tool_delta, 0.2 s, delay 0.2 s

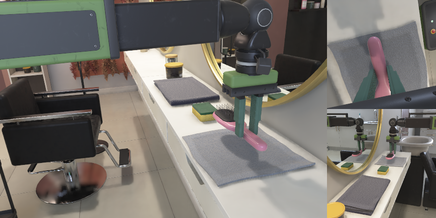R 185 284 577, 0 100 0, -97 0 -22, 25. Camera 358, -2 36 93, 100 5 0

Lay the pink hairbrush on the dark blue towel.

R398500500500500500475
